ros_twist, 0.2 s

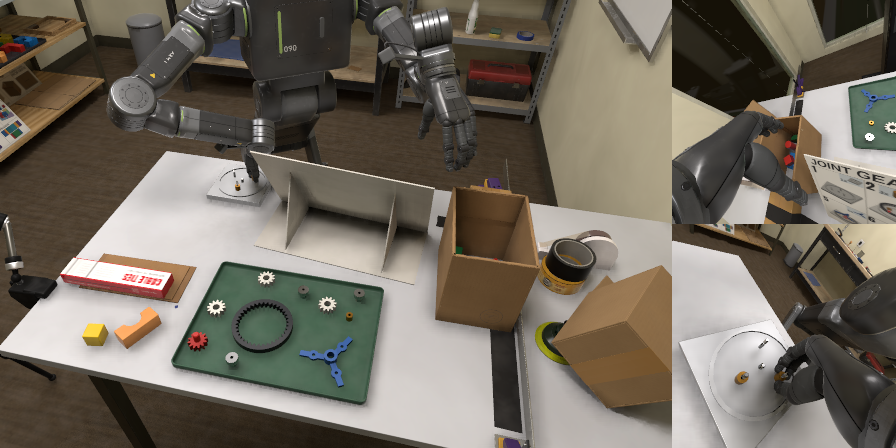R 155 -193 34, 0 0 -100, -100 8 -1, 7, tips 14 36 125, 24 60 126, 5 57 124, -10 43 56, -22 42 51. L 621 83 351, 0 0 -100, -100 0 0, 96, tips 15 12 123, 21 -106 124, 4 -106 125, -13 -107 122, -28 -104 102. Base. Camera 1276 -414 871, -68 29 -67, 38 92 2

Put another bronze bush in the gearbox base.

right_twist: {linear: {x: -0.002, y: 0.002, z: 0.051}, angular: {x: 0.00, y: 0.01, z: -0.04}}
right_gripper: {position: 0.010}
right_thumb: {thumb_x: -0.002, thumb_y: -0.009, thumb_z: 0.003}
right_index: {index_x: 0.001, index_y: 0.007, index_z: 0.002}
right_middle: {middle_x: 0.000, middle_y: 0.013, middle_z: 0.002}
right_ring: {ring_x: 0.000, ring_y: 0.000, ring_z: 0.000}
right_little: {little_x: 0.000, little_y: 0.000, little_z: 0.000}
left_twist: {linear: {x: 0.000, y: 0.000, z: 0.000}, angular: {x: 0.00, y: 0.00, z: 0.00}}
left_gripper: {position: 0.096}
left_thumb: {thumb_x: 0.000, thumb_y: 0.000, thumb_z: 0.000}
left_index: {index_x: 0.000, index_y: 0.000, index_z: 0.000}
left_middle: {middle_x: 0.000, middle_y: 0.000, middle_z: 0.000}
left_ring: {ring_x: 0.000, ring_y: 0.000, ring_z: 0.000}
left_little: {little_x: 0.000, little_y: 0.000, little_z: 0.000}
cmd_vel: {linear: {x: 0.000, y: 0.000}, angular: {z: 0.00}}
